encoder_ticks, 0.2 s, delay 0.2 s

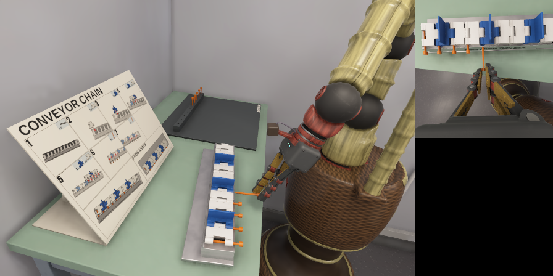R joints -67 -13 41 105 -29 37 -105, 296 416 58, 36 9 -93, 24 -97 0, 8. Torso joints 103. Camera 310 915 485, 24 -83 -51, -95 -32 6
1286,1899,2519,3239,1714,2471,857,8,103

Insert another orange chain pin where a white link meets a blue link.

1292,1903,2519,3235,1711,2466,855,0,103
